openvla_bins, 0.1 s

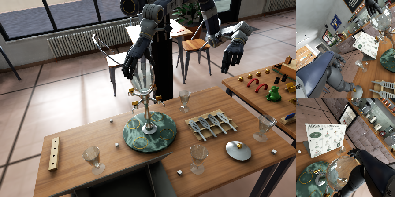R -26 -119 776, 11 79 61, -69 50 -53, 96, tips 15 -25 116, 21 117 116, 4 118 118, -13 119 114, -28 115 94. L 355 -130 827, -18 96 21, 52 -8 85, 48, tips 15 -4 124, 15 -89 125, 6 -43 74, -10 -40 66, -21 -39 59. Base. Camera 765, -10 -79 -61

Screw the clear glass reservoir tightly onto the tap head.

128 128 129 126 106 112 255 128 128 128 128 128 128 128 128 128 128 128 128 128 128 128 128 128 128 128 128 128 126 128 128 128 128 128 128 128 128 128 128 128 128 128 128 128 128 128 128
